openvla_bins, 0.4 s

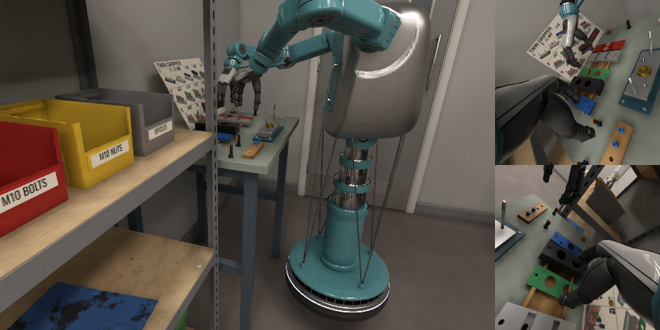R -86 -263 1287, -3 92 39, -48 33 -82, 72, tips 15 3 124, 24 90 125, 6 91 125. L 0 -209 1071, -2 92 39, 71 29 -64, 66, tips 15 -7 124, 21 -87 125, 4 -87 125. Base. Camera 1210, 3 -93 -37

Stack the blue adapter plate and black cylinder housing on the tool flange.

112 166 95 129 96 114 192 128 128 128 128 128 128 128 128 128 115 135 106 128 154 138 175 128 128 128 128 128 128 128 128 128 128 128 128
